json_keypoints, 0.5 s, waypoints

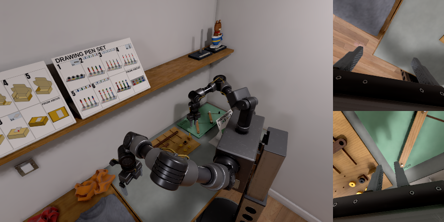R 462 -368 111, 0 -1 -100, -56 -83 1, 26. L 447 448 360, 0 0 -100, 0 -100 0, 110. Base. Camera 7 826 1201, 42 -69 -59, -87 -49 -4
{"right": {"points": [462.6, -367.3, 231.0, 475.2, -348.9, 110.9, 449.4, -387.2, 111.2]}, "left": {"points": [446.8, 448.1, 480.4, 446.8, 383.2, 360.3, 446.7, 513.2, 360.4]}, "base": [0.0, 0.0, 0.000]}

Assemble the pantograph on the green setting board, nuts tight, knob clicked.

{"right": {"points": [534.8, -184.3, 226.0, 540.0, -161.5, 106.0, 529.9, -206.5, 105.9]}, "left": {"points": [446.6, 448.4, 480.3, 446.7, 383.4, 360.4, 446.7, 513.4, 360.3]}, "base": [-0.1, 0.0, 0.000]}
